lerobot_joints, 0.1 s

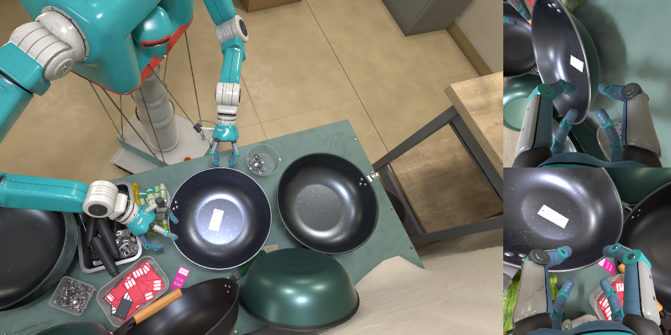R joints -19 74 -5 120 -143 34 -44, 401 -473 111, 72 6 -69, -1 -99 -10, 63, tips 0 -38 123, 38 0 123, 0 38 123, -39 0 123. L joints 47 -3 -53 78 -149 55 -129, 440 -195 109, 32 -67 -67, -84 13 -52, 47, tips 0 31 122, 30 0 122, 0 -30 122, -30 0 122. Torso joints 430. Camera 577 -544 987, -5 39 -92, 89 43 13
{"right_j1.pos": -19.4, "right_j2.pos": 74.4, "right_j3.pos": -5.3, "right_j4.pos": 120.3, "right_j5.pos": -142.8, "right_j6.pos": 34.2, "right_j7.pos": -44.0, "right_grip.pos": 50, "right_thumb_x.pos": 0.0, "right_thumb_y.pos": -38.0, "right_thumb_z.pos": 123.5, "right_index_x.pos": 38.3, "right_index_y.pos": 0.0, "right_index_z.pos": 123.3, "right_middle_x.pos": 0.0, "right_middle_y.pos": 38.3, "right_middle_z.pos": 123.5, "right_ring_x.pos": -38.7, "right_ring_y.pos": 0.0, "right_ring_z.pos": 123.3, "left_j1.pos": 46.7, "left_j2.pos": -3.3, "left_j3.pos": -53.3, "left_j4.pos": 78.3, "left_j5.pos": -149.2, "left_j6.pos": 55.0, "left_j7.pos": -129.3, "left_grip.pos": 37, "left_thumb_x.pos": 0.0, "left_thumb_y.pos": 30.7, "left_thumb_z.pos": 122.3, "left_index_x.pos": 29.9, "left_index_y.pos": 0.0, "left_index_z.pos": 121.9, "left_middle_x.pos": 0.0, "left_middle_y.pos": -29.9, "left_middle_z.pos": 121.9, "left_ring_x.pos": -29.9, "left_ring_y.pos": 0.0, "left_ring_z.pos": 121.9, "t1.pos": 429.8}

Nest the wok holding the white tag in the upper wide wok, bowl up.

{"right_j1.pos": -16.5, "right_j2.pos": 71.7, "right_j3.pos": -8.5, "right_j4.pos": 117.8, "right_j5.pos": -144.3, "right_j6.pos": 34.1, "right_j7.pos": -45.3, "right_grip.pos": 38, "right_thumb_x.pos": 0.0, "right_thumb_y.pos": -29.0, "right_thumb_z.pos": 121.0, "right_index_x.pos": 25.8, "right_index_y.pos": 0.0, "right_index_z.pos": 119.8, "right_middle_x.pos": 0.0, "right_middle_y.pos": 25.8, "right_middle_z.pos": 120.0, "right_ring_x.pos": -26.1, "right_ring_y.pos": 0.0, "right_ring_z.pos": 119.8, "left_j1.pos": 46.6, "left_j2.pos": -4.7, "left_j3.pos": -54.2, "left_j4.pos": 74.7, "left_j5.pos": -149.6, "left_j6.pos": 52.2, "left_j7.pos": -129.7, "left_grip.pos": 44, "left_thumb_x.pos": 0.0, "left_thumb_y.pos": 34.5, "left_thumb_z.pos": 123.1, "left_index_x.pos": 34.5, "left_index_y.pos": 0.0, "left_index_z.pos": 122.7, "left_middle_x.pos": 0.0, "left_middle_y.pos": -34.5, "left_middle_z.pos": 122.7, "left_ring_x.pos": -34.5, "left_ring_y.pos": 0.0, "left_ring_z.pos": 122.7, "t1.pos": 429.8}
